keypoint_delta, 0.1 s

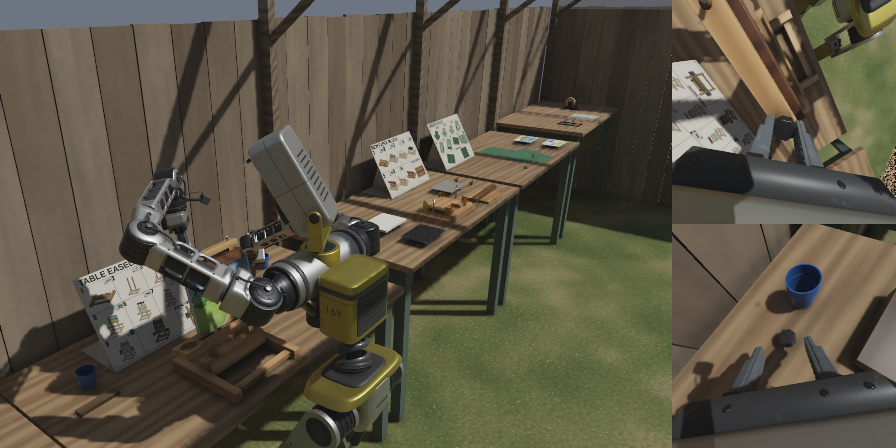R -339 978 1948, -10 76 64, 99 0 16, 55. L -421 657 1404, 17 98 -12, 18 -15 -97, 27. Base. Camera 1036, 0 38 93, 100 0 0

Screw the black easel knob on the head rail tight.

R500500500 L500500500503497482496503517
